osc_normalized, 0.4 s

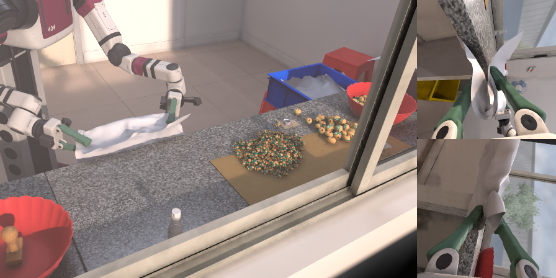R 336 -295 762, 99 -5 -14, 13 -13 98, 13. L 531 -96 760, 21 -96 -16, 14 -13 98, 11. Camera 845 -1125 1433, -15 82 -56, 97 23 8

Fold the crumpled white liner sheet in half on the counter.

[-0.004, 0.002, 0.034, -0.009, -0.004, -0.001, 0.75, 0.003, -0.001, 0.031, 0.000, 0.000, 0.000, 0.77]
